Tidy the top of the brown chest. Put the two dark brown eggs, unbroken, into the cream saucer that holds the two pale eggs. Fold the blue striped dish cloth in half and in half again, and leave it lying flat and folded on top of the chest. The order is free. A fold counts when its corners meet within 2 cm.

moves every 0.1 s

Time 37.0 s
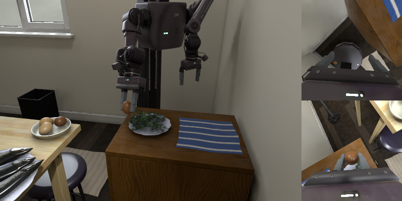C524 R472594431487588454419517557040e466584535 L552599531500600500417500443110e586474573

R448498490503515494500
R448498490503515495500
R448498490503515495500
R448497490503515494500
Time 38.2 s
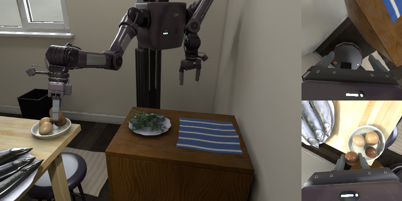C524 R413593417488596474470521593040e449562514 L552599531500600500417500443110e586474574

R498498501
hold
hold
hold
hold
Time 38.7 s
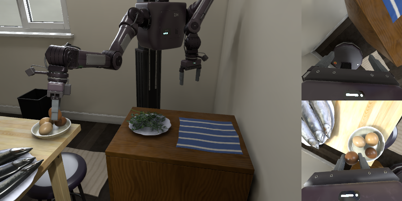C524 R412593417487596474471521593040e448562513 L552599531500600500418500443110e586474574

R500502502499502499500
R500507501499505499500
R500514501500507499500
R500519501500507498500
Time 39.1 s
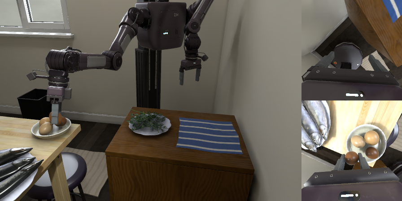C524 R412597417487596475477522595040e448563514 L552599531500600500418500443110e586474574

R500521501
R500519502499501500500
R501514502
R501509502500500500510
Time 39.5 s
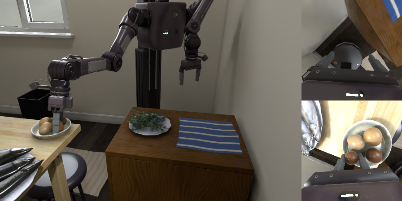C524 R412606417487596475481523596040e448565516 L552599531500600500417500443110e586474574

R501504501500500500508
R501501501
hold
hold
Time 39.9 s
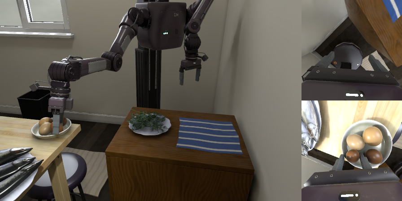C524 R412607417487596475481522596048e448564516 L552599531500600500418500443110e586474574

hold
hold
hold
hold
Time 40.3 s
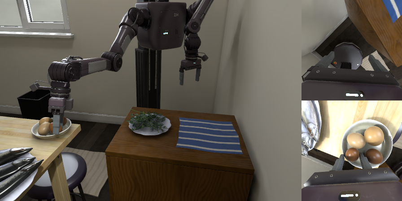C524 R412607417487596475481522596048e448564516 L552599531500600500418500443110e586474574

hold
hold
hold
hold
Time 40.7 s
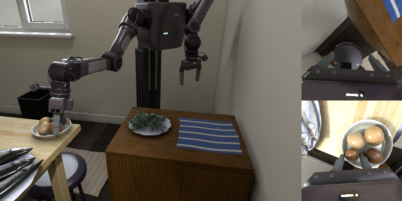C524 R412607417487596475481522596048e448564516 L552599531500600500418500443110e586474574

hold
hold
hold
hold
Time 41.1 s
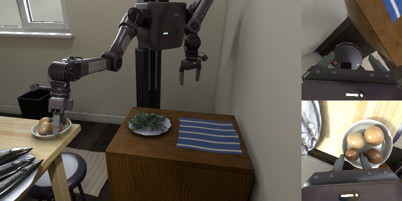C524 R412607417487596475481522596048e448564516 L552599531500600500418500443110e586474574

hold
hold
hold
hold
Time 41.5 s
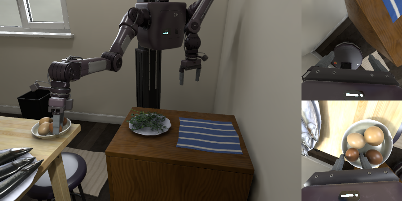C524 R412607417487596475481522596048e448564516 L552599531500600500418500443110e586474574

hold
hold
hold
hold
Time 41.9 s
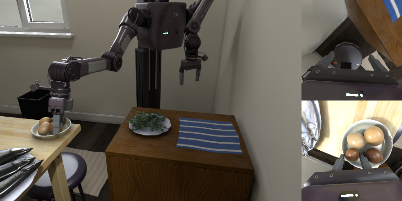C524 R412607417487596475481522596048e448564516 L552599531500600500418500443110e586474574

hold
hold
hold
hold
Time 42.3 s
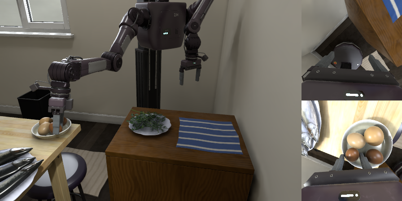C524 R412607417487596475481522596048e448564516 L552599531500600500418500443110e586474574

hold
hold
R501494502 L500498501499497500500
R501488502 L500497502498494500492
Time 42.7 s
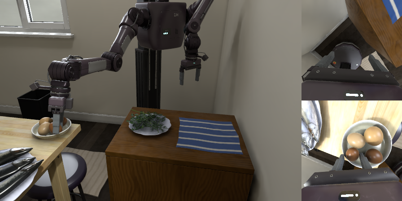C524 R412606417487596475481522596048e448565516 L552599531500600499419500441110e586474574

R501479503 L501495503497489499500
R503471503 L501493503497485499486
R511468502499497499500 L501492503496483499500
R520472501499494499500 L501493503496482498480
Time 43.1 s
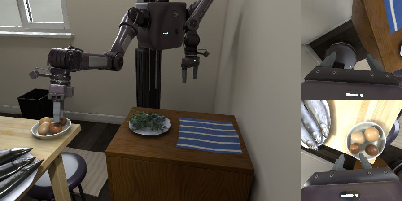C524 R415594417489596474478524595048e450564514 L553596532503600495435498424090e589473575

R529486499498491498500 L501493503496482499500
R537500496497489497497 L501492503496482499494
R540506496497488497500 L501492503496482499500
R540507496497487497500 L501492503496483498495
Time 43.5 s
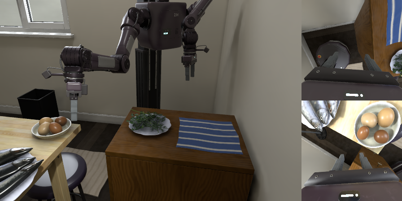C524 R429593416496595469465527590048e458567514 L553593533506599490456494411084e590472577

R540508496497487497500e516504500 L501492504496483498500
R541508496496488497500 L502493503495482499494
R541508496496488497500 L501493503496482499500
R540507497497487497500 L501493504496482499494
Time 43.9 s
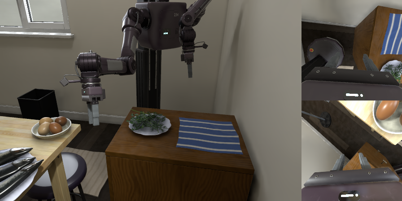C524 R450598413508593465448534579045e466570516 L553590534512598486485488402067e590472577

R540507497497487497500 L501492504496482499500
R540508497497487497497 L502492504496482498494
R540507497497488497500 L502492504496482498500
R540507497496488497500 L501493504496483499494
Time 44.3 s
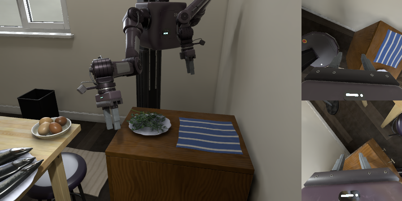C524 R465601412518591463437539567045e473571516 L554587535518597485509483402061e589471578

R540507498497488498500 L501493504496483499500
R541507498497488499500 L502493504496482499494
R540506500497489500500 L501492504496482499500e493498499
R539506502498490501500 L501493503496482499495
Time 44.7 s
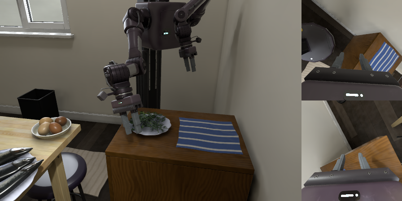C524 R483605411526589463427543553042e479572517 L555584536524596484535477409049e588470577

R539506503498491502500 L502495499495483500500
R539506503499492503497 L503499493495483502497
R538505505499492504497 L503504485494484504500
R538504506499493506497 L503509478493485507500
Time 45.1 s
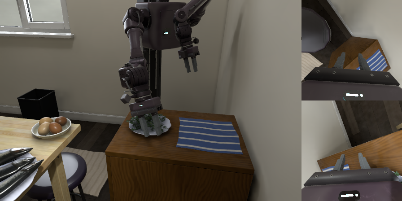C524 R502608412526590465418539541039e482572518 L556584531524595483560471425041e588472576

R538504508499494507500 L504513471493487509500
R537504509499495508500 L504516465493488510500
R537504509499495508500 L504518462492490511500
R536503509500495509500 L504520460491491511500
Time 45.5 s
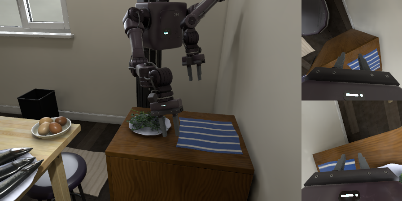C524 R519611416517592466410529533039e483573519 L558592515513596476576475441041e594481572

R536502509500495509500 L504520459491491511500
R536502509499495509500 L504520459492490512500
R537503510499495508500 L504520459492490512500e508528492
R537503510499495508500 L505520458492490511500
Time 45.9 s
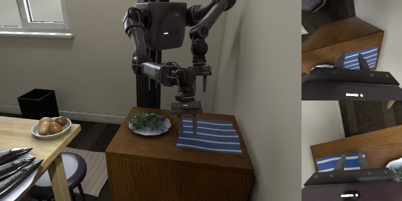C524 R536613419507594466405516526039e487570516 L560602496501594465588483456041e598493569

R537502510499495509500 L504519458491490511500
R536503509500495509500 L505519459491490511500
R535506509500496508500 L505519459492489511500
R531509508499496507500 L504520460492489510500
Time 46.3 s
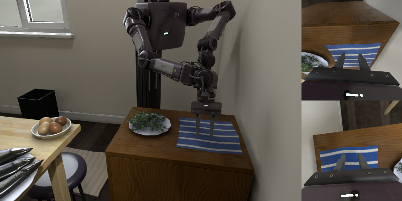C524 R551616423496594466402503520039e495562513 L562611477493589454596494474041e599507565

R520515506499497505500 L503525466493491508500
R510520504500498502500 L502529475495494506500e493548497
R504517503500499501500 L501527487497497504500e496543500
R501510503 L501521498e496526501
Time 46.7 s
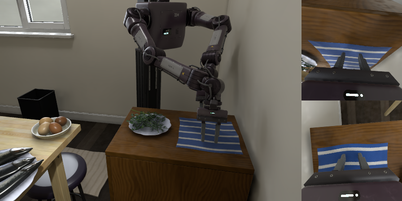C524 R556624423493593465401499517039e502558512 L564623467490585449598500482041e597525564

R500504503 L499509501
R499500503
hold
hold
hold
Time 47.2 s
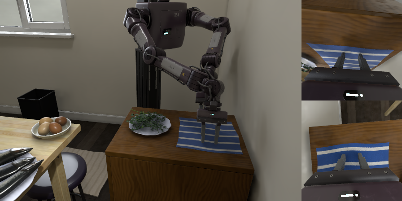C524 R556625424493593465401499517039e502557512 L563625467490585448598500481041e596527564

hold
L500499502
R499498503 L500498503
hold
R499498503
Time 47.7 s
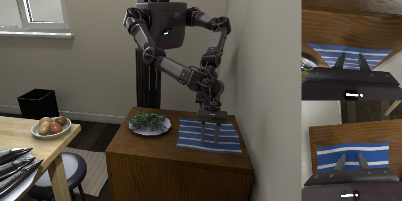C524 R556625424493593465401499517039e502558512 L563624468490585448598500481041e596527564

hold
hold
R499500502 L500500501
R499502502 L499502499
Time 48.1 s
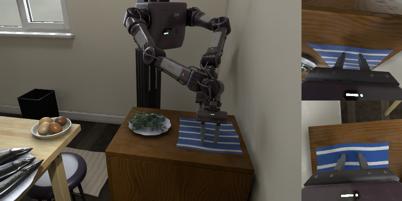C524 R556625424493593465401499517039e502558512 L563624468490585448598500481041e596527564

R499503502
R499502502 L499500500
R499501502
R499502503 L500500502
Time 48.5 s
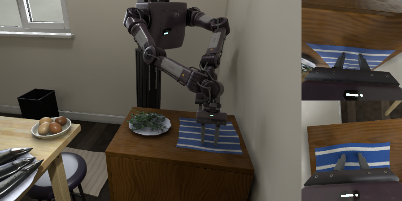C524 R556626424494593465401500517039e502557512 L563625467490585448598500481041e595528564

R499502503500500500490 L501501502500500500489
R499502504
R499502504500500500490 L500499501500500500479
R499502503 L500499501
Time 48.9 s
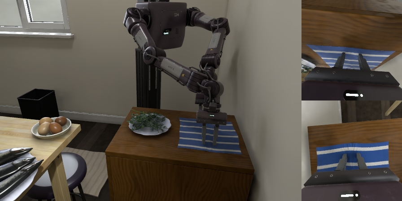C524 R556626424494593464401500517029e502558512 L563626467490585448598500481040e595528564

R498502502501500500490 L500499501500500500490
R498502503501500500490 L501500502500500500476
R499502503500500500490 L501500502500500500480
R498502503500500500490 L500500501
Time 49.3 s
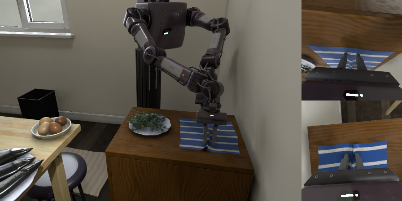C524 R556626424494593465402500517019e502557512 L563626467490585448598500481031e595528564

R498503503500500500490
R499503503500500500490 L500501501
R499503504500500501495 L501501502
hold
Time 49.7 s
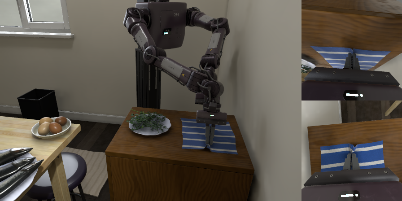C524 R556626424494593464402500517003e503557512 L563626467490585448598500481002e595528564

hold
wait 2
R500495504501500499500 L502493502500500499500
R502485505500500497500 L505483502499500497500
R508469504499500494495 L510469503499500494500
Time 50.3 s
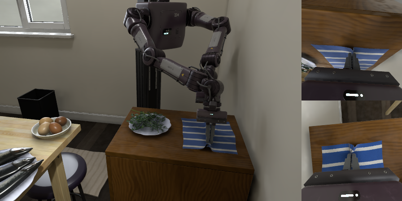C524 R556624424495593465402502517003e501560513 L564623467492585448598498481002e597525564

R513460506499500491500 L514460505499500491500
R518457507498500489500 L520458506499500488500
R523460508498500488500 L524460507499500487500
R527463508497500486500 L528463507499499486500
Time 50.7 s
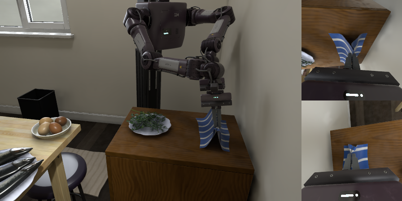C524 R564606427510592463403518517002e500564516 L572605469506584446596481481002e600511565

R528466507497500486500 L528466507498499485500
R522474506498500489500 L522474506498500487500
R515481505498500492500 L515483505499500491500
R508491503 L508491503
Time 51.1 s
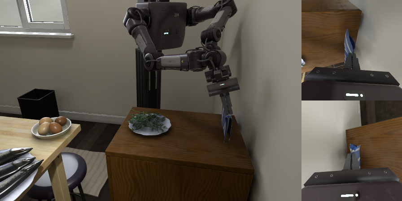C524 R574595429526588460408535516002e503565519 L582594472522580445591463482002e601502567

hold
R500499501
hold
hold
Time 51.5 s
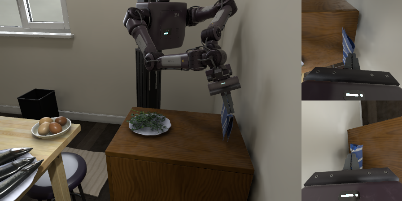C524 R575594429526587459408535516002e503565519 L583593472522580445591463483002e601502567

R499499502500500499500
hold
R500499501
hold
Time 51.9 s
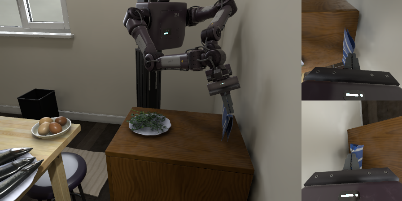C524 R574594429527587459408536516002e503566519 L583593472522580445591463483002e601502567

hold
hold
hold
hold
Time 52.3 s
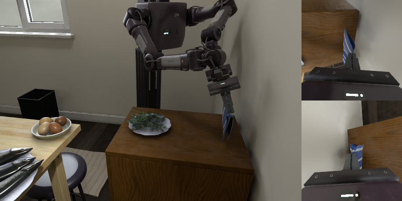C524 R574594429527587459408536516002e503566519 L583593472522580445591463483002e601502567

hold
hold
hold
hold
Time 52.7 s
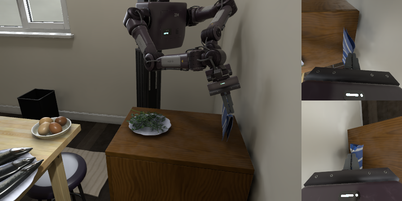C524 R574594429527587459408536516002e503566519 L583593472522580445591463483002e601502567

R494503503 L494503502
R488507504 L487508504
R481512504 L480513505500500499500
R476515505 L475516506
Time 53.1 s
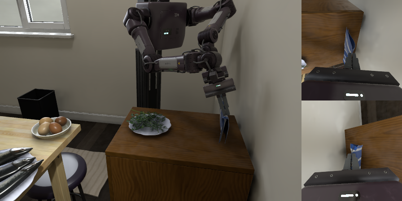C524 R571597430527587459408536516002e500569521 L579596472522580445591463483002e598504566

R474518506 L474518506
R474518506499500500500 L474519506
R475519505 L476519506e488523492
R476520505 L476520507e489524494
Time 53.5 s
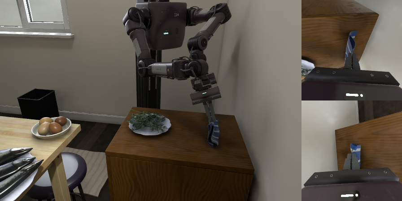C524 R558606432527587459408536516002e493577527 L566605475523580445591462482002e593511562

R477520506 L477521506e489526494
R477520506 L476521506e489528496
R477519506 L477520506e489530498
R477519506e486507507 L477519506e489530499
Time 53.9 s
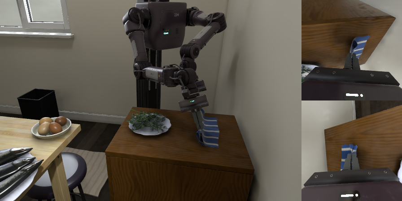C524 R549614433527587459408536516002e487582532 L556614476523580445591462482002e588523560

R479518505 L479518506e488527500
R481517505 L480516505e488525501
R484513504 L483513504e490522502
R488508503500500500521 L488510504500500500521e493518503
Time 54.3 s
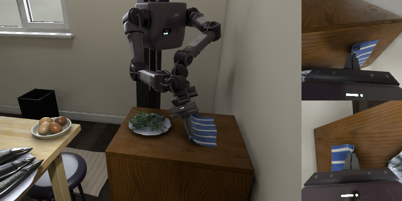C524 R539623435527587459408536516002e481585536 L546623478523580445591462482002e583534561

R494504503 L494505503e496511502
R498501502
L500499501
hold
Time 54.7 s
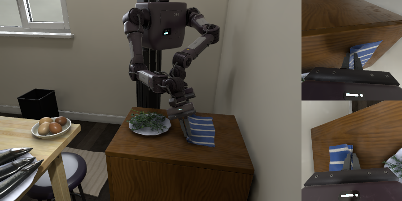C524 R537624435527587459408536516013e480585537 L545624479523581445591462482019e582536561

hold
hold
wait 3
R501499500
hold
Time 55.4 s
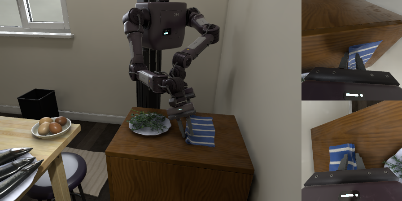C524 R537625435527587459408536516023e481585537 L545624479523580445591462482023e582536561

hold
hold
R497492504 L498492506
R495483508500500500503 L497485512500501500500
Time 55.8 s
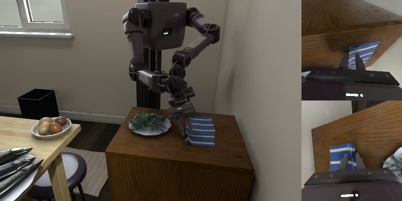C524 R537623436527587459408536516023e481585537 L544623479523581445591462482023e583536561

R497476512502504499500 L498479521502503498500
R499473513503509498505 L500477528505505496500
R503479508505513498500 L506485529508509494500
R507488503506515499504 L511495527510511493500
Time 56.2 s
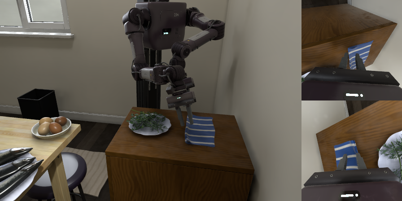C524 R537613440523589460413537532032e484586540 L545615491523584450585458469023e589531562

R510492500506516499500 L513499526511512492500
R509492500506517498503 L514499526511512492500
R509492501506517498500 L514499527511512492500
R510492502506517498500 L515499527511512492500
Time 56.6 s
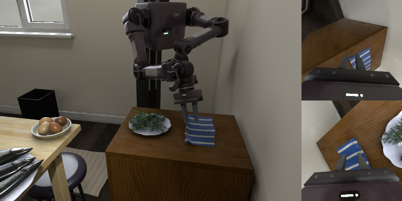C524 R541610440516592464425535557035e487583535 L551615503524588460572456447023e594527563

R509494503507516498500 L514499526511512492500e505484500
R509495504507516498504 L514499526511512492500e499475498
R508497505506517498500 L513498526511513492500e497470497
R507498506506517498500 L514498526511512492500e497474499
